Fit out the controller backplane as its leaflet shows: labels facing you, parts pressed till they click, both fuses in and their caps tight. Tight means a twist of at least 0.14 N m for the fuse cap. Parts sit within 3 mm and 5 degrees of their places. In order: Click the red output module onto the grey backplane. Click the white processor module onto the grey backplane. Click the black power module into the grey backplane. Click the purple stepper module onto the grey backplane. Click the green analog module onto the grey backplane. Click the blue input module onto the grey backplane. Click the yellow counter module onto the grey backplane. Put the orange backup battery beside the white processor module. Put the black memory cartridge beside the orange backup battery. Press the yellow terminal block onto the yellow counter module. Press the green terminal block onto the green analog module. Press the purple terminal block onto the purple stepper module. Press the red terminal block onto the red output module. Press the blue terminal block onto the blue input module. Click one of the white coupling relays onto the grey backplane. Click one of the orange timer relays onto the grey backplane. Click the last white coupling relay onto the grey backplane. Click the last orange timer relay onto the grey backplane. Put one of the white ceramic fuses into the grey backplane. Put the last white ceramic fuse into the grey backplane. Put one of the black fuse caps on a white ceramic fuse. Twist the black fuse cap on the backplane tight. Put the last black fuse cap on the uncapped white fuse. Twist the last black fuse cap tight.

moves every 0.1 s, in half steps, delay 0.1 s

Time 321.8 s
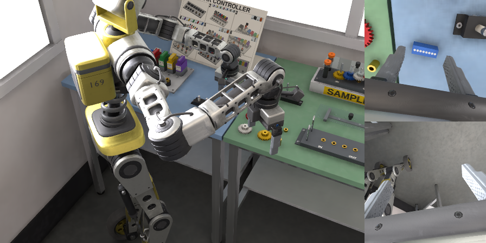C542 R545722476500600500537500407110e484685441 L536800614500600500423500563061e475737653

L499524499
L500510500
L500502500501500499460
L500500500500498500460
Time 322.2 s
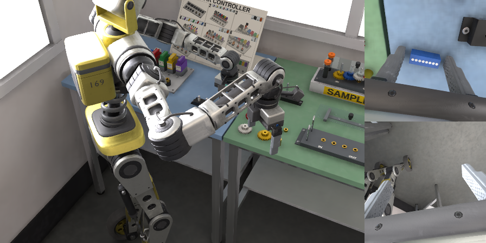C542 R544722476500600500537500407110e484685441 L536806614500600500423500563061e475739651

L500500500500498500460
L500500500500500500490
L497488503500500500490e503490509
L493468507500496500490
